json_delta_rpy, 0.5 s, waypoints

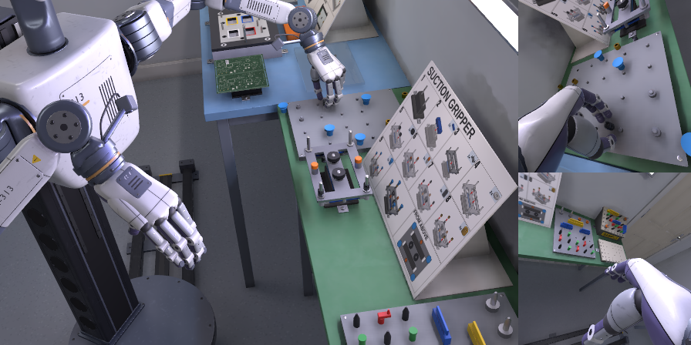R 478 -262 1129, 0 0 -100, 100 0 0, 96, tips 15 -12 123, 21 106 124, 4 106 125, -13 107 122, -28 104 102. L 398 546 853, -1 0 -100, -89 46 1, 26, tips 15 -26 124, 24 -67 125, 6 -67 125, -10 -41 66, -21 -40 59. Base. Camera 934 -709 1754, -40 65 -64, 89 45 -10

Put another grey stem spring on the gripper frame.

{"right": {"position": {"x": -0.3, "y": -0.6, "z": 0.3}, "thumb": {"thumb_x": 0.0, "thumb_y": 0.1, "thumb_z": 0.0}, "index": {"index_x": 0.0, "index_y": -0.1, "index_z": 0.0}, "middle": {"middle_x": 0.0, "middle_y": -0.1, "middle_z": 0.0}, "ring": {"ring_x": 0.0, "ring_y": -0.1, "ring_z": 0.0}}, "left": {"position": {"x": -0.3, "y": 0.0, "z": -2.3}, "rotation": {"roll": 0.2, "pitch": -0.7, "yaw": 0.1}, "grip": 0.23, "thumb": {"thumb_x": 1.0, "thumb_y": -3.9, "thumb_z": -0.5}, "index": {"index_x": 0.0, "index_y": 3.0, "index_z": 0.0}, "middle": {"middle_x": 0.0, "middle_y": 2.5, "middle_z": 0.0}, "ring": {"ring_x": 0.0, "ring_y": 0.0, "ring_z": 0.1}, "little": {"little_x": 0.2, "little_y": 0.0, "little_z": 0.0}}, "base": {"forward": -0.1, "left": 0.1, "turn_left": 0.1}}
